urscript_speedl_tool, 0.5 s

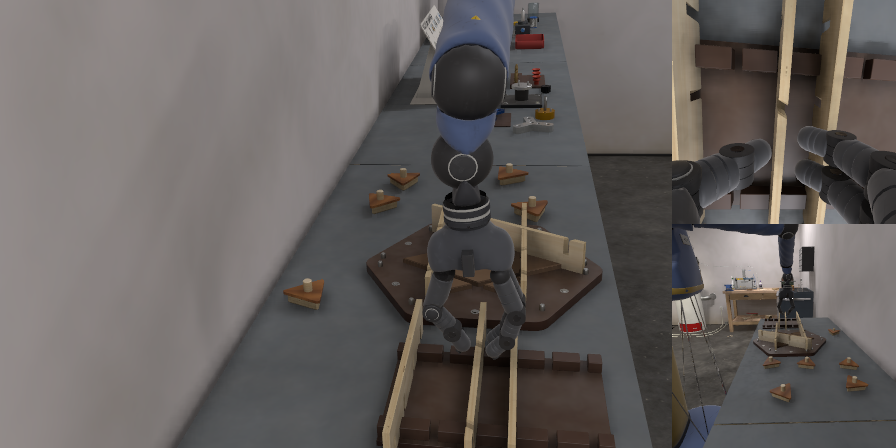R 154 578 891, 8 100 -1, 97 -8 -22, 21, tips 0 -22 177, 15 21 178, -15 21 178. Camera 669, -3 40 92, 100 7 0

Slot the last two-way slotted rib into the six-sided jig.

speedl(in_tool([0.004, -0.002, 0.000, 0.00, 0.00, 0.00]), a=5)
rq_move(221)
set_thumb([0.000, 0.000, 0.000])
set_index([0.000, 0.000, 0.000])
set_middle([0.000, 0.000, 0.000])
